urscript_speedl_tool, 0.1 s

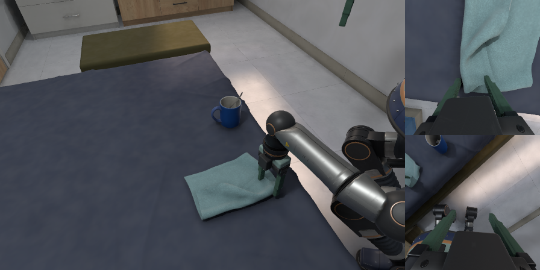R 430 310 854, -1 100 1, 48 0 88, 80. L 167 645 477, 0 100 0, -51 0 86, 56. Camera 657, -3 68 73, 100 4 0

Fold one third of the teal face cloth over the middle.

speedl(in_tool([0.000, 0.000, 0.000, 0.00, 0.00, 0.00]), a=5) # right
rq_move(0) # right
speedl(in_tool([0.000, 0.000, 0.000, 0.00, 0.00, 0.00]), a=5) # left
rq_move(204) # left
